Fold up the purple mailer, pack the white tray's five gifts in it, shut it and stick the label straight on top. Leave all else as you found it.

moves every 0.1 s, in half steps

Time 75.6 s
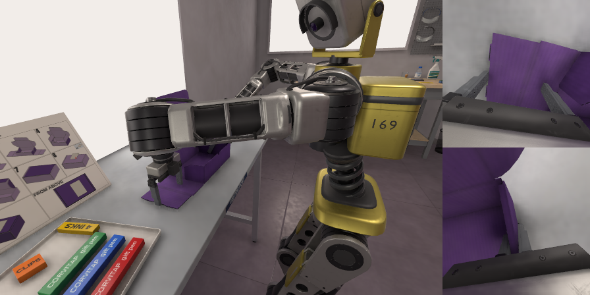C523 R482607485457588521543500590009e555522512 L451609407502600504543495590110e469530340

L497508501
R499532502 L500512504498500499500
L503510514
L507506520503500497500
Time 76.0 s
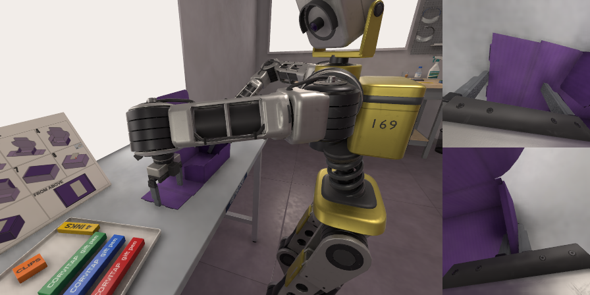C523 R482607485457588521543500590009e555522512 L451610407501600503543497590110e469530341

L507496520516500491500
L508486518527500487500
L506482517527500487500
L506484517519502490500
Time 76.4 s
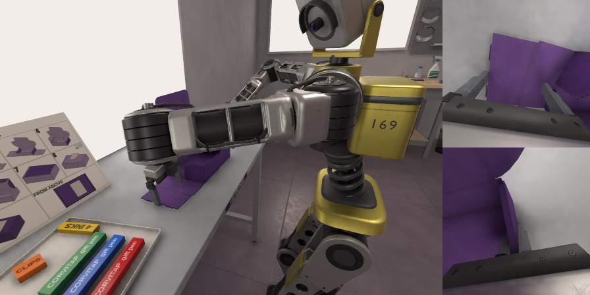C523 R482607485457588521543500590009e555522512 L451608407506599514542484589110e469531335

L506486517
L508484518
L508478518508500495500
L509472521514500492500
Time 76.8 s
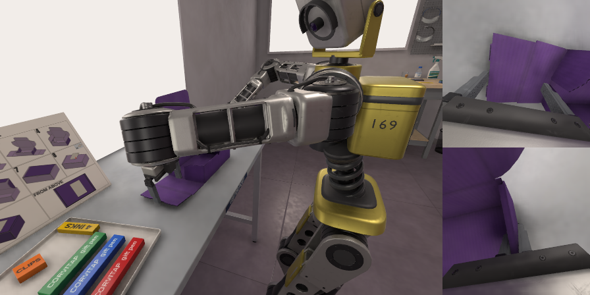C523 R482607485457588521543500590009e555522512 L451604407508598517542481589110e470530333

L510468523518500492500
L511464526521502489500
L514460529529502486500e506496474
L517456534535500481500e506502472
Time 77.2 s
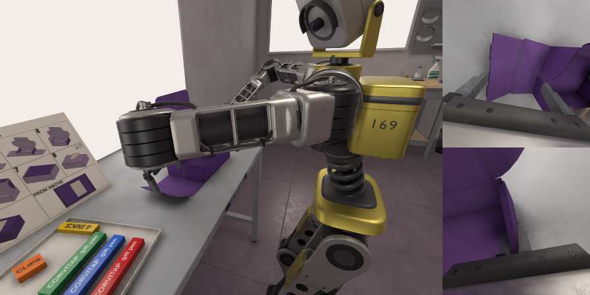C523 R482607485457588521543500590009e555522512 L452596409513595530541468585110e471529328

L519458544538502480500
L525464552538502480500
L529480563532502484500
L532500568521502489500
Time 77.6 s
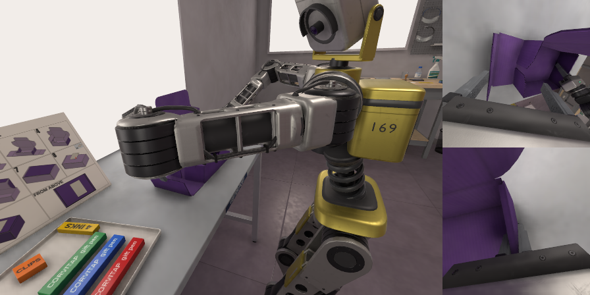C523 R482607485457588521543500590009e555523512 L455586415522585548536448577110e472530325

L533528571506502496500
L530552567490500503500
L526552561484500509500
L522552549481500510500
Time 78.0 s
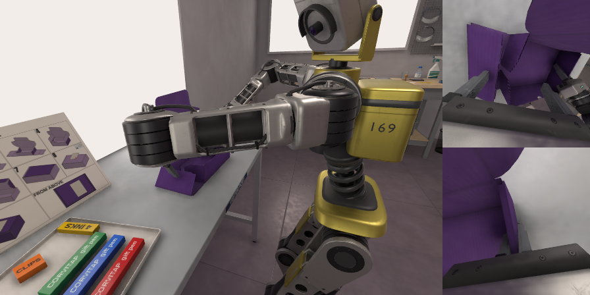C523 R482607485457588521543500590009e555523512 L462592430521587544538451578110e469532338

L513548533481500510500e497494563
L504532517482500508500
L494494493487500506500
L482462469492500503500
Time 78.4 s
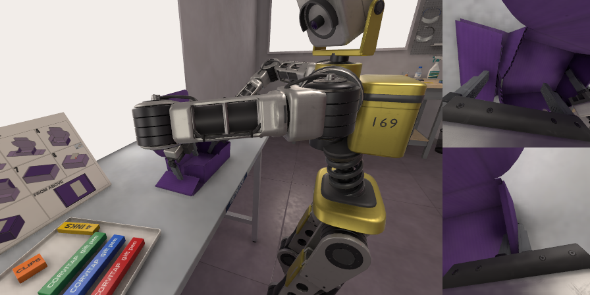C523 R482607485457588521543500590009e554522512 L464598434515593532541464584110e468530347

L470464445493500502500
L465490435492500503500
L471530448492500503500
L481562471490500503500e501516498
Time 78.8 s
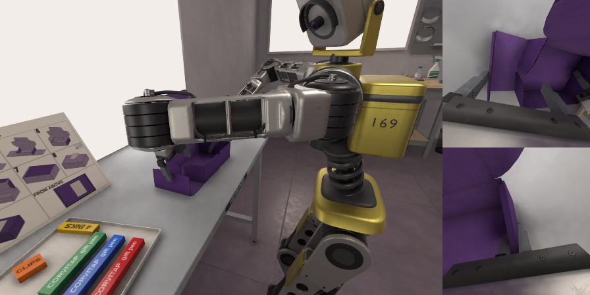C523 R482607485457588521543500590009e554522512 L458595421512595527542470586110e469527339

L492572493490500503500e498520521
L501562509492500503500e498520527
L504536517e499512525
L507512522
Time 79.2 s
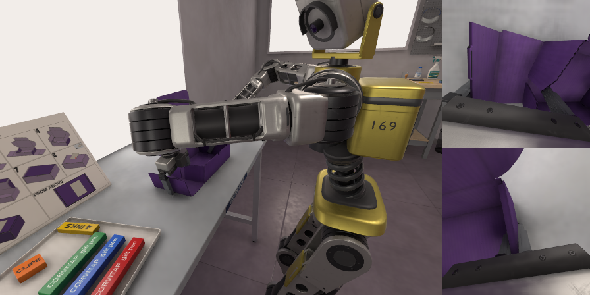C523 R482607485457588521543500590009e555522512 L458606421510597522542476588110e468531343

L510506525
L510502525506500496500
L510488523514500492500
L509474521524502488500
